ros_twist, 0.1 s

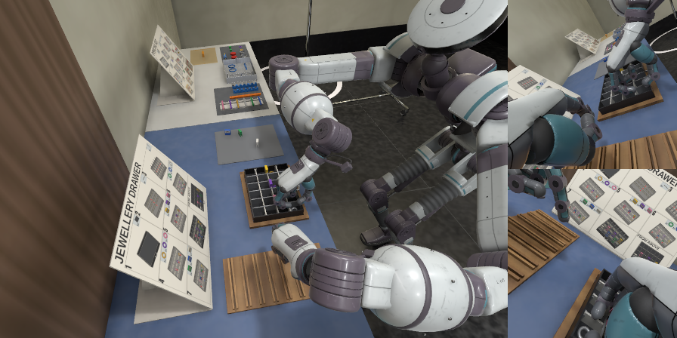R 713 168 28, 0 5 -100, 100 -4 0, 8, tips 24 37 133, 26 76 136, 9 55 84. L 815 373 92, 5 -20 -98, -25 95 -20, 0, tips 45 -96 117, 40 -136 150, 7 -50 80. Base. Camera 966 719 742, -17 -71 -68, -96 28 -5

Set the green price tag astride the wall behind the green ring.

right_twist: {linear: {x: 0.000, y: 0.000, z: 0.000}, angular: {x: 0.00, y: 0.00, z: 0.00}}
right_gripper: {position: 0.017}
right_thumb: {thumb_x: 0.000, thumb_y: -0.009, thumb_z: 0.000}
right_index: {index_x: -0.002, index_y: 0.015, index_z: 0.010}
right_middle: {middle_x: 0.000, middle_y: -0.001, middle_z: 0.019}
left_twist: {linear: {x: 0.000, y: 0.000, z: 0.000}, angular: {x: 0.00, y: 0.00, z: 0.00}}
left_gripper: {position: 0.000}
left_thumb: {thumb_x: 0.000, thumb_y: 0.000, thumb_z: 0.000}
left_index: {index_x: 0.000, index_y: 0.000, index_z: 0.000}
left_middle: {middle_x: 0.000, middle_y: 0.000, middle_z: 0.000}
cmd_vel: {linear: {x: 0.000, y: 0.000}, angular: {z: 0.00}}
